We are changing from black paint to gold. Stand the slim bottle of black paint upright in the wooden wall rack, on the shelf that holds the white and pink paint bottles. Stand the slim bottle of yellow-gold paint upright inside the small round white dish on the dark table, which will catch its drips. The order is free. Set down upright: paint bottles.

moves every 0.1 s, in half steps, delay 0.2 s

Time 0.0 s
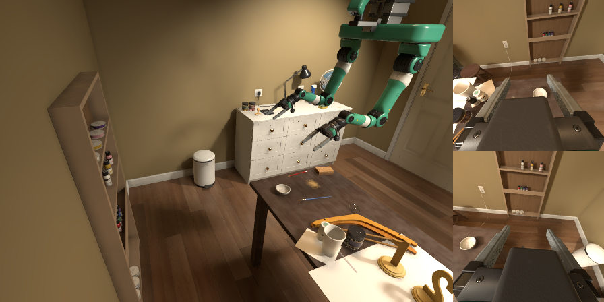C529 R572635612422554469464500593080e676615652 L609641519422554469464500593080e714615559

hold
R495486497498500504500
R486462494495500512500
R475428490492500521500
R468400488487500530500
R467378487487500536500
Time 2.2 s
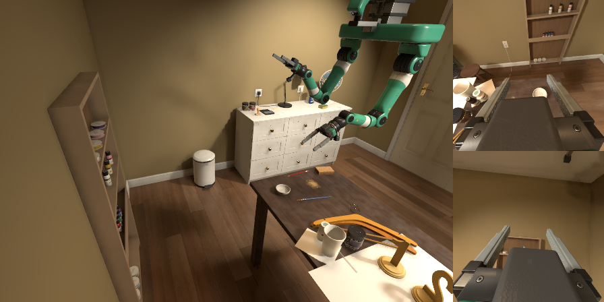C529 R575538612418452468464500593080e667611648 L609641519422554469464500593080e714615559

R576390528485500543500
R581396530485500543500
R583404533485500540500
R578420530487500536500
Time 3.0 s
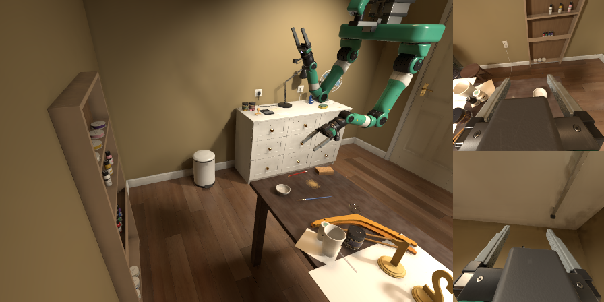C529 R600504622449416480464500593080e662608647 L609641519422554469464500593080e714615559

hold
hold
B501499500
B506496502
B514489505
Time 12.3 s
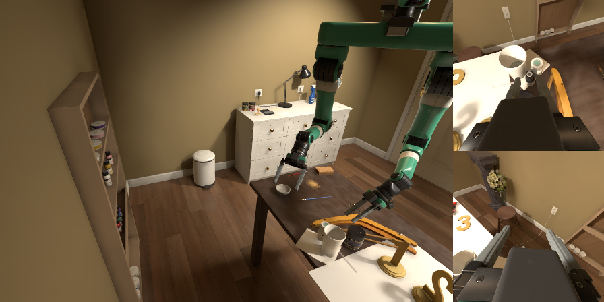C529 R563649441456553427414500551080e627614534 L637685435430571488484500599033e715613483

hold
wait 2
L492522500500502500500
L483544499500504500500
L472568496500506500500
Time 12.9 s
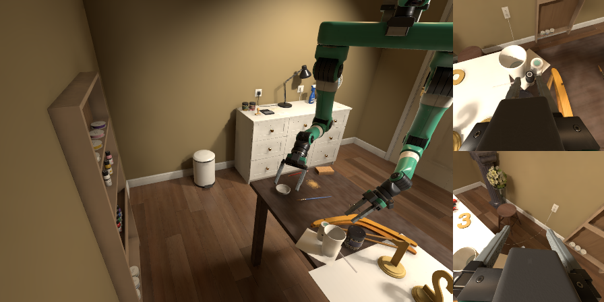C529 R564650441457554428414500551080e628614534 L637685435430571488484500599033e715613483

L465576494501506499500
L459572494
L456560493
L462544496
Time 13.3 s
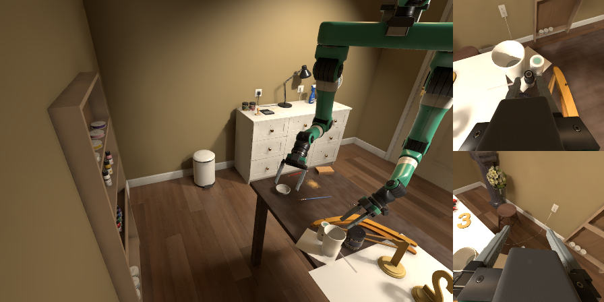C529 R564650441457554428414500552080e628614534 L632696435430571490486500599033e710616476

L470532497500500500500
L483518499
hold
hold
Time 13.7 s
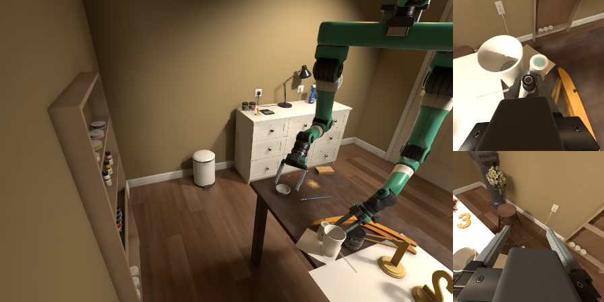C529 R564650441457554428414500552080e628614534 L625704434430571491487500599033e703619466

hold
hold
L500500500500500500467
hold
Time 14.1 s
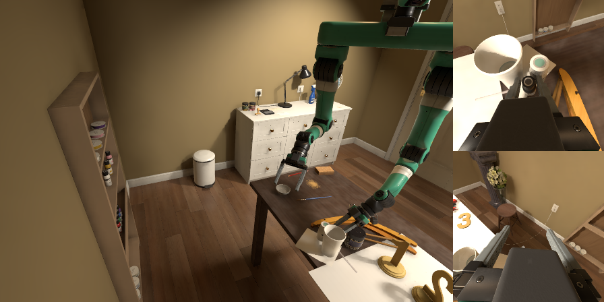C529 R564650441457554428414500551080e628614534 L624705433430571491487500599033e702619465

hold
hold
hold
hold
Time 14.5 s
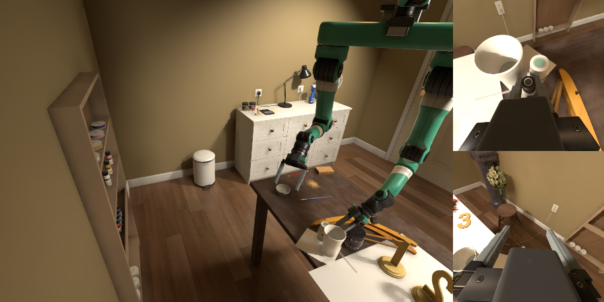C529 R564650441457554428414500551080e628614534 L624705433430571491487500599025e702619465

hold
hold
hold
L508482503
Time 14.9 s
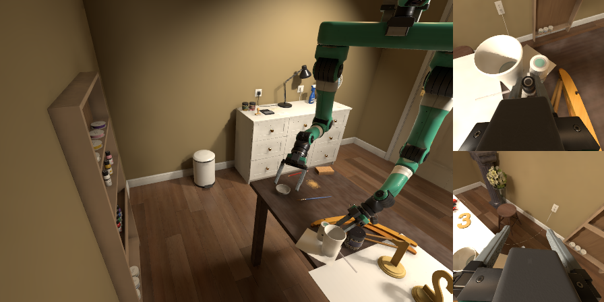C529 R564650441457554428414500551080e628614534 L624705433430571491487500599024e702619465

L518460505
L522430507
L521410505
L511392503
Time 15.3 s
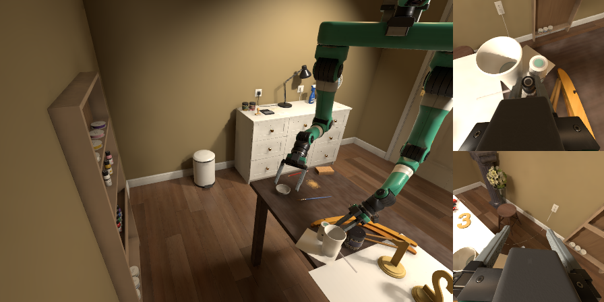C529 R564650441457554428414500551080e628614534 L625703434430571491487500599025e705618467

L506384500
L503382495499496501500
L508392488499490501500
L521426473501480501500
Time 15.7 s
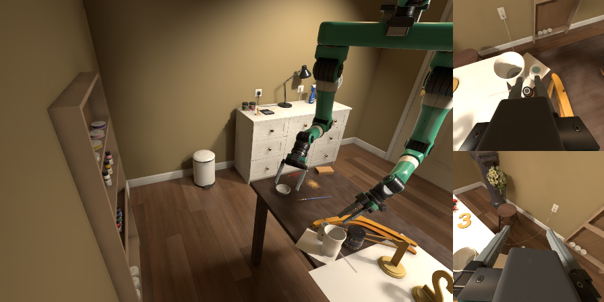C529 R564650441457554428414500551080e628614534 L628688435430571491487500599026e714615476

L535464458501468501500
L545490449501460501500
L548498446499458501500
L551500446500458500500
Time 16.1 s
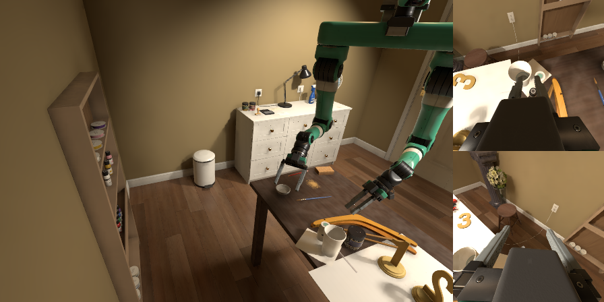C529 R564650441457554428414500551080e628614534 L632671431432571484477500597025e718613481

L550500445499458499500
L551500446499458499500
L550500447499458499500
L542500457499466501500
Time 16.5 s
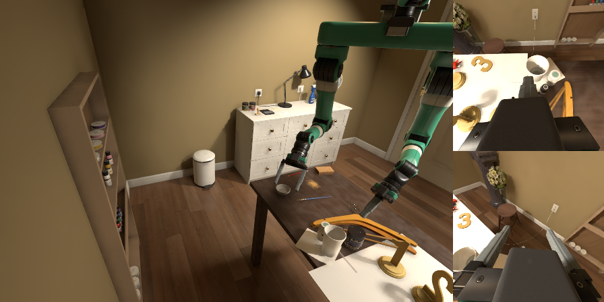C529 R564650441457554428414500551080e628614534 L641671421438571467453499588000e718611486

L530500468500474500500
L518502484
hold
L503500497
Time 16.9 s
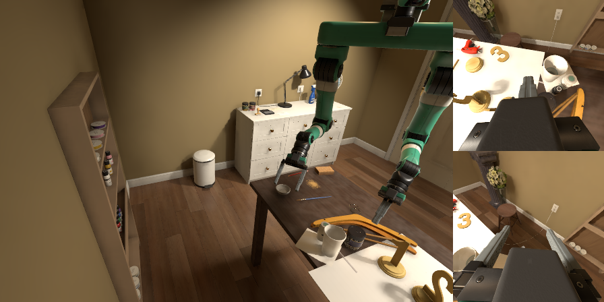C529 R564650441457554428414500551080e628614534 L648671413446571454435499576000e717610489

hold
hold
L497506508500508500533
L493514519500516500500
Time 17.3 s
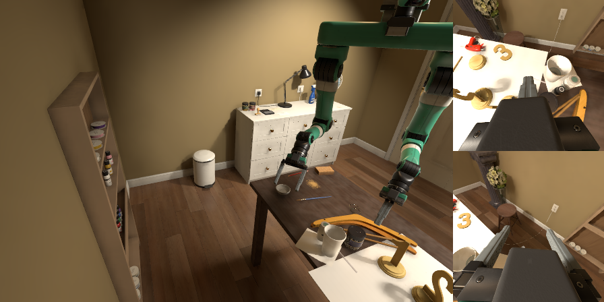C529 R564650441457554428414500551080e628614534 L649671412448571453433500574000e717610489

L488524532500526500500
L485528543500534500500
L483530547499540501500
L482530549499542501500
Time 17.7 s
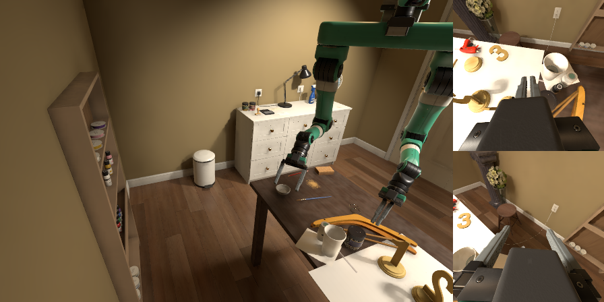C529 R564650441457554428414500551080e628614534 L648673415444571457439500579013e715610490

L482532549499542501500
L482532549500542500500
L483530550500540500500
L483534547500536500500
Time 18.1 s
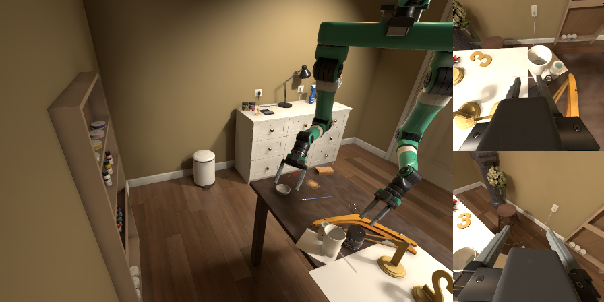C529 R564650441457554428414500552080e628614534 L645678424435570472460500592033e711611491

L479550543500534500500
L473568535500532500500
L465580521500522500500
L460582509
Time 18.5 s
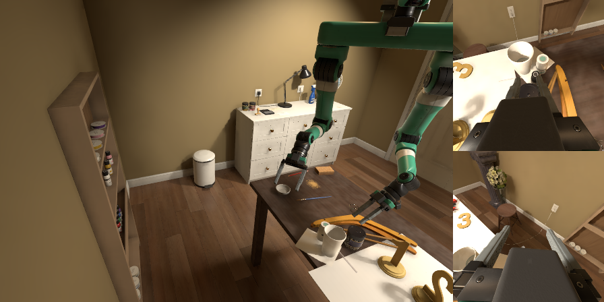C529 R564650441457554428414500552080e628614534 L642685432430570487482500598033e708613488

L457572500
L458558498
L463542498
L472530498
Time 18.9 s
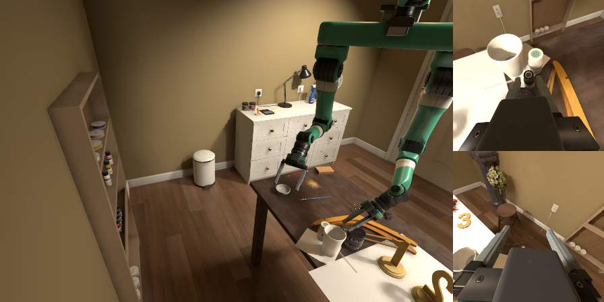C529 R564650441457554428414500552080e628614534 L636697435429570494492500600033e707617476

L483518499
hold
hold
hold
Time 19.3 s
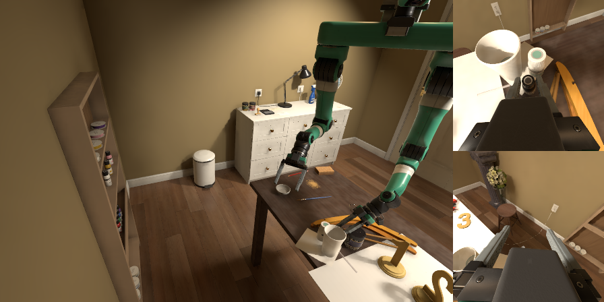C529 R564650441457554428414500552080e628614534 L629705434429570494492500600033e704618468

hold
L500500500500502500467
hold
hold
hold
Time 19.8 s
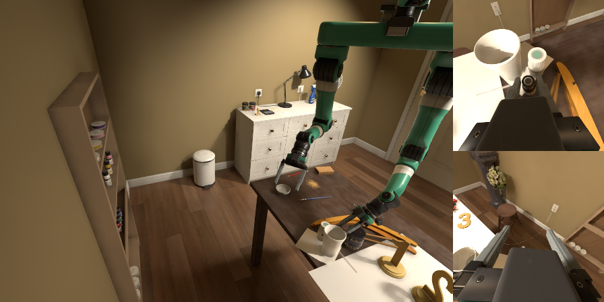C529 R564650441457554428414500551080e628614534 L629705434429570494492500600033e703618468

hold
hold
L505480503501500499500
L510456505
L510422505
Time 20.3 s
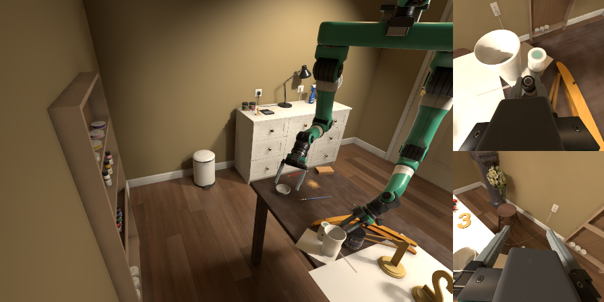C529 R564650441457554428414500551080e628614534 L629705434429570494493500600024e703618468

L505400503
L501384501500500500500
L501378499500498500500
L505386490500490500500
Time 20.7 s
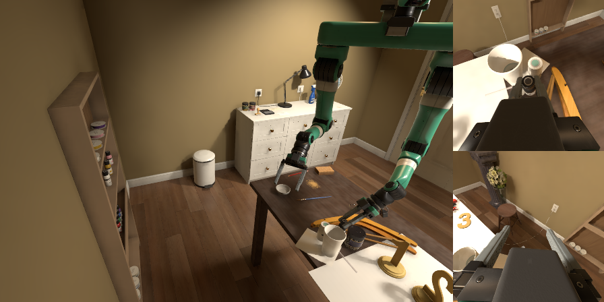C529 R564650441457554428414500551080e628614534 L631691435430571495493500600024e709617475

L512404481501480501500
L522440467500472503500
L529472455500468503500
L536492444499464501500
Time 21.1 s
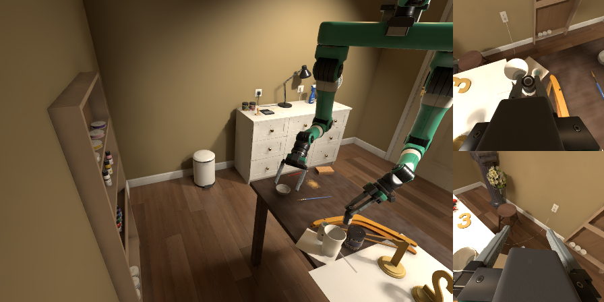C529 R564650441457554428414500551080e628614534 L632672433431572490485500599024e715614481

L539498441500460500500
L541500441500456500500
L541500441500456500500
L543500443500456500500
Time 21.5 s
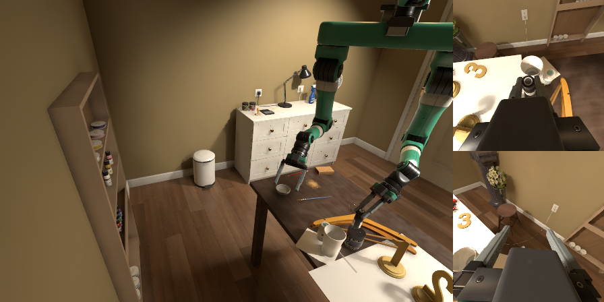C529 R564650441457554428414500551080e628614534 L638670425434571477466500594024e715612486

L541500447499458499500
L534500457499466499500
L524500467499476499500
L514498480500486500500
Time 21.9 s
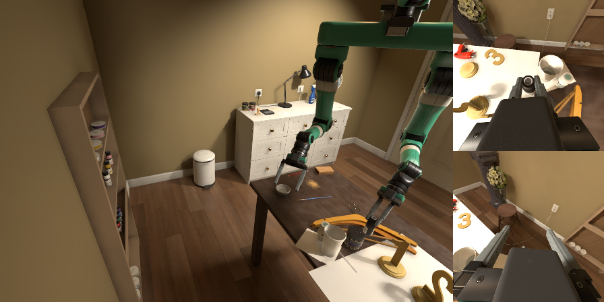C529 R564650441457554428414500551080e628614534 L646670414443571458440500580024e714611488

hold
hold
hold
hold
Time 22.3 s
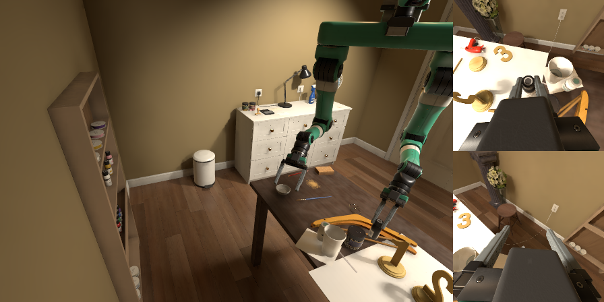C529 R564650441457554428414500551080e628614534 L649670410447571453434500575024e714611488

hold
hold
L500502503
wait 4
B502497497
B505493493
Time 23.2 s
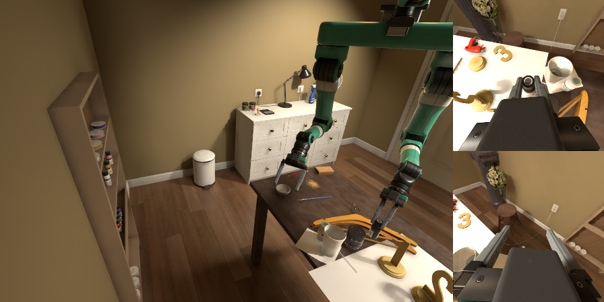C529 R564650441457554428414500551080e628614534 L649671411447571454434500575024e714611488

B508488488
L499500499 B512484482
B516480477
B519475471
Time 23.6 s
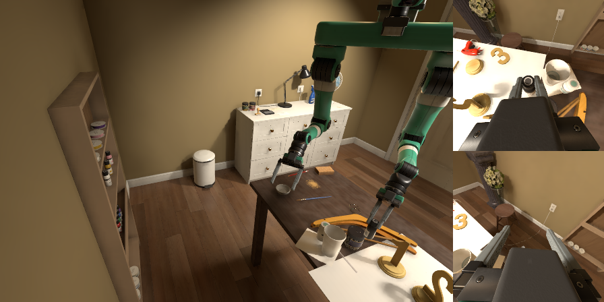C529 R559650443455554429416500553080e626614534 L643671411446571455435500576024e712611487

B522470467
B524465462
B527461458
B530458453
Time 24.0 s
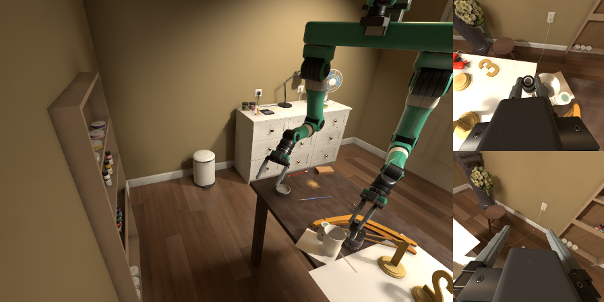C529 R542650450449554433420500560080e617614535 L623671410443571460442500582024e699611481

B533454450
B535451446
B536448443
B538445439
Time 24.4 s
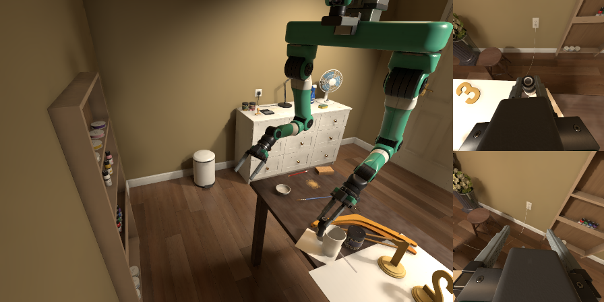C529 R520650462442554439428500569080e603614538 L596671413438571466452500588024e677611474

B540442437
B541440435
B542438433
B543437431
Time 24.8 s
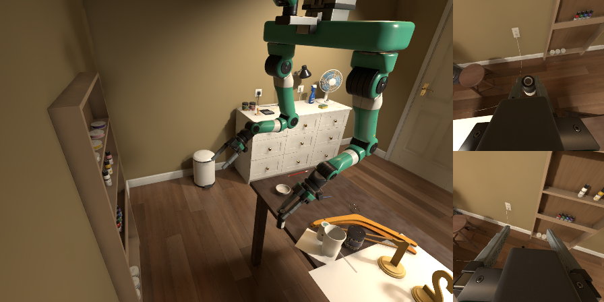C529 R487650487431554452443500582080e586614545 L552671425433571479470500595024e648611469

B543435430
B544435430
B544435429
B544435429
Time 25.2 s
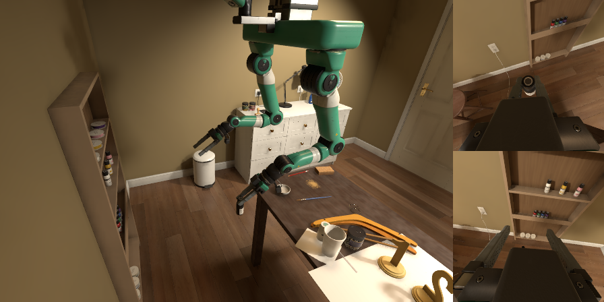C529 R462650515424554464458500591080e567614556 L515671442430571491487500599024e613611470

B543436430
B543437432
B542438433
B541440435
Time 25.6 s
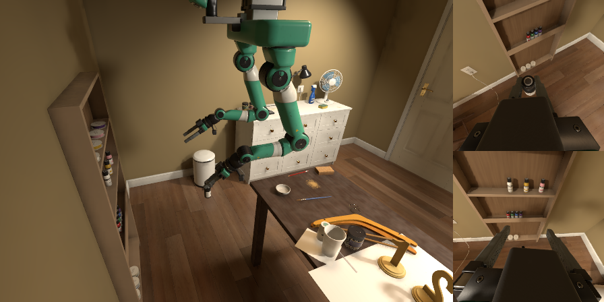C529 R437650557418554482479500598080e551614571 L473671474430571507509500600024e579611477

B540442437
B538445439
B536447442
B534450446
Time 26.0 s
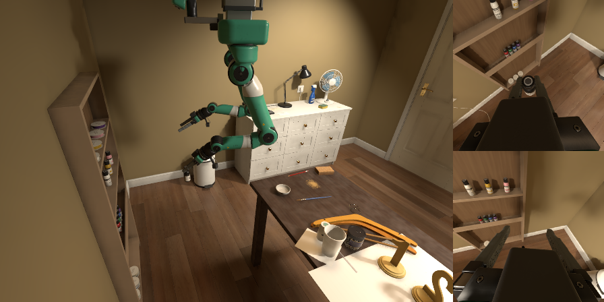C529 R425650595416554498497500600080e539614588 L444671506433571520528500596024e548611491

B533454450
B530458453
B528462457
B525466462
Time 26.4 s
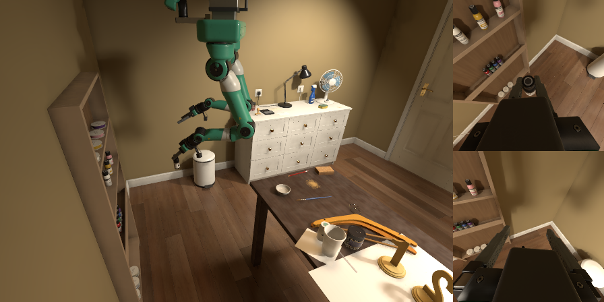C529 R420650624417554509511500599080e531614604 L427671534436571529540500591024e525611506

B522470467
B518474471
B515479476
B512484482
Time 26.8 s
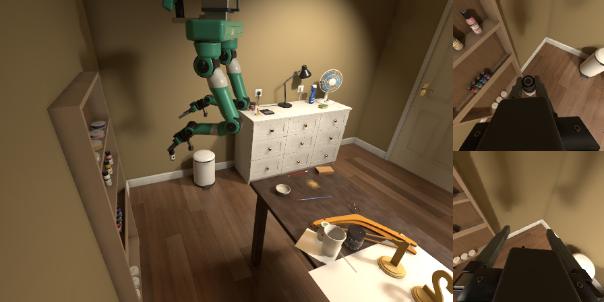C529 R419650650418554519523500597080e527614616 L415671560440571536551500586024e510611519

B509489488
B505493493
hold
hold
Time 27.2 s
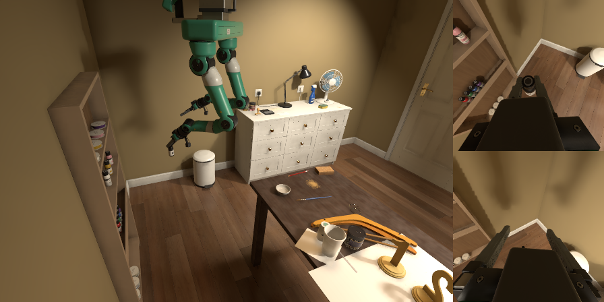C529 R420650660419554523528500596080e526614622 L412671571442571539555500583024e504611526

hold
hold
L485500484500492500500
L466500466500484500500
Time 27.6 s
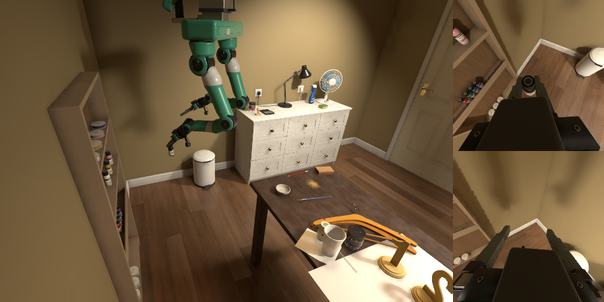C529 R420650661419554523528500596080e526614622 L412671571442571539556500583024e503611527

L441500440500472500500
L425500422500464500500
L414500410499458501500
L413498406499458501500
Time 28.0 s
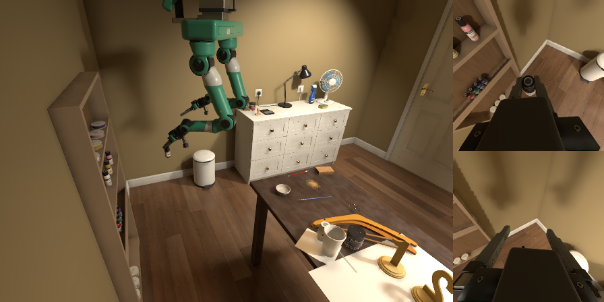C529 R420650661419554523528500596080e526614622 L405671564438571533546499589024e502612531

L412500405497456500500
L413498403500456500500
L413500403500456500500
L415498405500456500500
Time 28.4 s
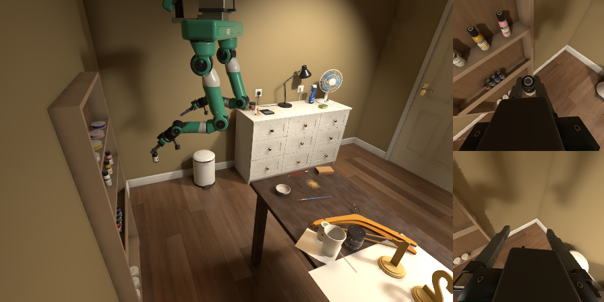C529 R420650661419554523528500596080e526614622 L390671548431571516522499597024e494616538

L415498405497456500500
L413498406497456500500
L414498407497458500500
L413498412499460501500
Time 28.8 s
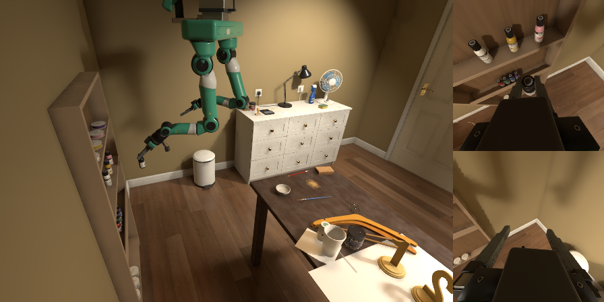C529 R420650661419554523528500596080e526614622 L376671533430571500500499600024e480619539

L414498424500468500500
L411500437500476500500
L413500451500486500500
L416500463499492501500
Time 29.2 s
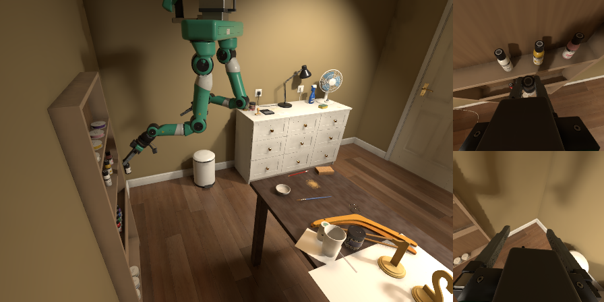C529 R420650661419554523528500596080e526614622 L359671516432571482474499597024e463619537

L419504473
L426506478
L447514486
L472520493
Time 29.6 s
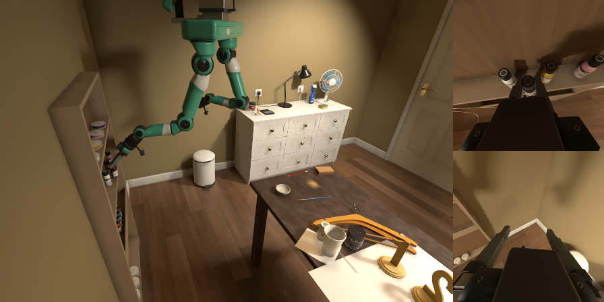C529 R420650661419554523528500596080e526614622 L344672509432571478469500595024e447615533

L492518500
L499508501500500500515
L500502500500500500514
hold
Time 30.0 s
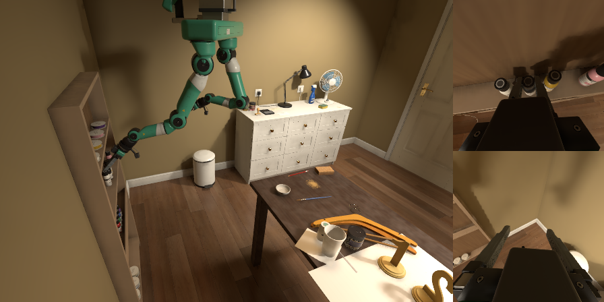C529 R420650661419554523528500596080e526614622 L339674507432570478469500595024e438611532

hold
hold
hold
hold
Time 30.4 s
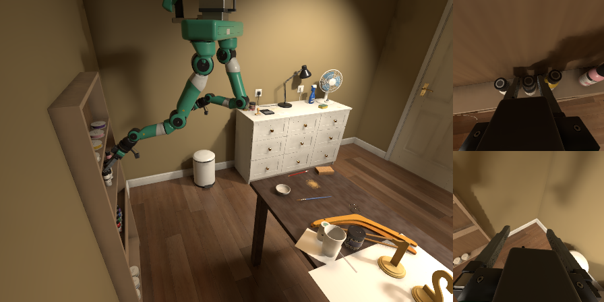C529 R420650661419554523528500596080e526614622 L339675507432570478469500595038e438611532

hold
L500498500
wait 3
L515490505
L533480510
L554472521
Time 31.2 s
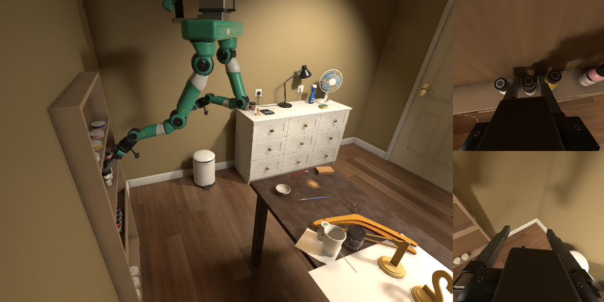C529 R420650661419554523528500596080e526614622 L339674507432571478469500595038e438611532

L561472532
L544480552500502497500
L522492569
L498498569500504500500
